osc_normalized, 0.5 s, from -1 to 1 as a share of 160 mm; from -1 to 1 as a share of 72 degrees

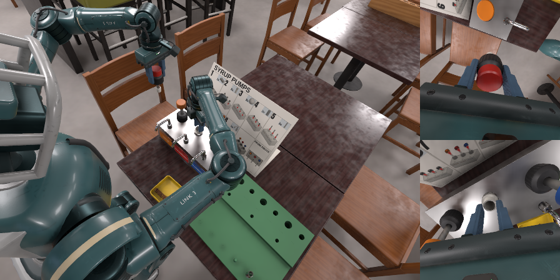R 520 -1 154, 0 0 -100, -26 -97 0, 24. L 480 183 304, 0 0 -100, -100 -10 0, 44. Base. Camera 122 -376 850, 45 35 -82, 69 -72 7

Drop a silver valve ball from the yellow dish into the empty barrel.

[-0.025, -0.074, 0.378, 0.000, 0.000, 0.000, 0.27, 0.000, 0.000, 0.000, 0.000, 0.000, 0.000, 0.39, 0.000, 0.000, 0.000]
